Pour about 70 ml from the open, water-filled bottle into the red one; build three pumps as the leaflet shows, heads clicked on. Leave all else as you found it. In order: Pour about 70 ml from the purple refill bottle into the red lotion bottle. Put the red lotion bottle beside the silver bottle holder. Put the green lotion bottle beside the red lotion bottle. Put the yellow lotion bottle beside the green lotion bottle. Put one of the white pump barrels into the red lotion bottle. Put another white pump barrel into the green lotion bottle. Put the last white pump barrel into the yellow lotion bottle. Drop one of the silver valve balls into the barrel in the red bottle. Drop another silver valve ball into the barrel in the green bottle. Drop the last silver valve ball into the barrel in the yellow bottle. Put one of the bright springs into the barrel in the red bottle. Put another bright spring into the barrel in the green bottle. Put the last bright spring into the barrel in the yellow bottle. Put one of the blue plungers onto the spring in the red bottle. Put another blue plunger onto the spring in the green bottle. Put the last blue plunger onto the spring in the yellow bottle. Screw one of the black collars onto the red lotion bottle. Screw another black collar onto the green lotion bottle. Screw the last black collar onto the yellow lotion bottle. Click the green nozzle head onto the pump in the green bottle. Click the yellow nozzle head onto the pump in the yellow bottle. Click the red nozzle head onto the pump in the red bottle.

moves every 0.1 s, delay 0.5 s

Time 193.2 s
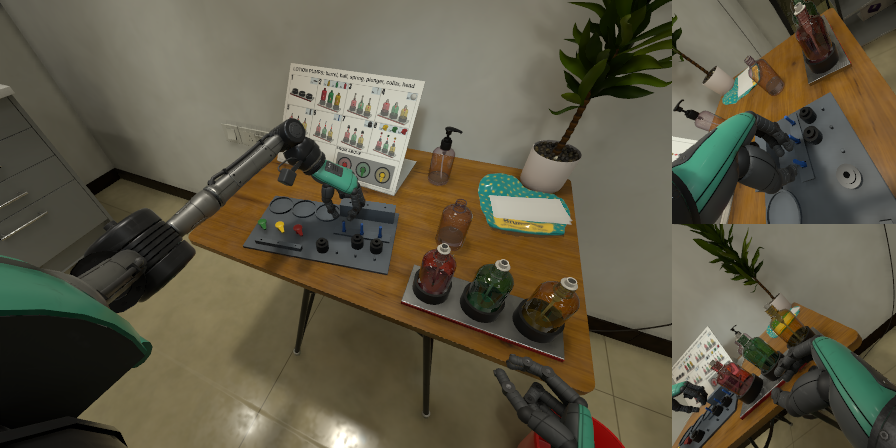C545 R558621290450514585586500551015t515532624i523561625m506562625r490540566l478539560e579586161 L497620379501600501401501511018t515470624i524437625m506436625r490460566l479461560e432573312 E527539

L501500500
Lt500497500i500502500m500502500
Lt500495500i500504500m500504500
hold
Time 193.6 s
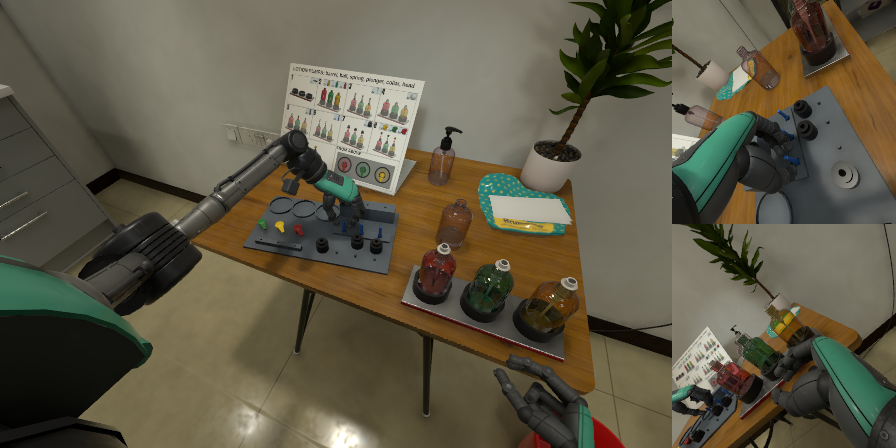C545 R558621290450514585586500551015t515532624i523561625m506562625r490540566l478539560e579586161 L497627378500600500401500510018t515470624i524437625m506436625r490460566l479461560e433574312 E527539

Lt500496500i500504500m500504500
Lt500496500i500504500m500504500
Lt500496500i500504500m500504500
Lt500496500i500504500m500504500
